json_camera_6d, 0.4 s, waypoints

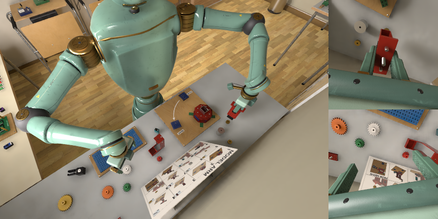R -159 204 671, 2 49 87, 36 -81 46, 110. L 383 -8 822, 3 50 87, 66 -66 36, 27. Base. Camera 913, -1 -49 -87
{"right": {"position": [-0.159, 0.204, 0.671], "rotation": [-0.933, -0.306, 0.192, 0.361, -0.813, 0.456], "gripper": 0.110}, "left": {"position": [0.383, -0.008, 0.822], "rotation": [-0.753, -0.560, 0.346, 0.658, -0.661, 0.362], "gripper": 0.027}, "base": [0.000, 0.000, 0.000]}

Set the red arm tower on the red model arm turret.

{"right": {"position": [-0.160, 0.204, 0.671], "rotation": [-0.933, -0.305, 0.193, 0.361, -0.813, 0.457], "gripper": 0.110}, "left": {"position": [0.281, -0.050, 0.822], "rotation": [-0.646, -0.650, 0.400, 0.763, -0.570, 0.305], "gripper": 0.017}, "base": [0.000, 0.000, 0.000]}
